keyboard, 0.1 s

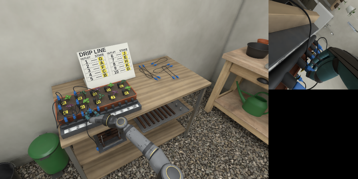R -248 612 555, -53 4 85, -85 0 -53, 7, tips 11 30 104, 18 49 105, 3 50 106. Base. Camera 1544, 0 63 78, 100 0 0

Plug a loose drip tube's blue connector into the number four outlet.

> f1 x7
